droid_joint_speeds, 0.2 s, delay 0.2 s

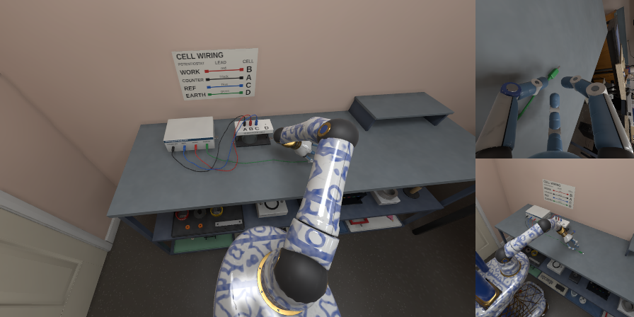R joints 33 60 31 88 85 -75 15, 566 -319 50, -1 -82 -57, -85 -29 43, 25, tips 0 -21 147, 18 10 147, -18 10 147. Torso joints 587. Base. Camera 17 143 726, 64 -7 -77, -11 -99 0

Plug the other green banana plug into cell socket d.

[0.03, 0.03, -0.03, -0.05, -0.02, 0.04, -0.02, 0.82, 0.000, 0.000, 0.000, 0.000, 0.000, 0.000, 0.000, 0.000, 0.000, 0.000, 0.000, 0.000, 0.00]
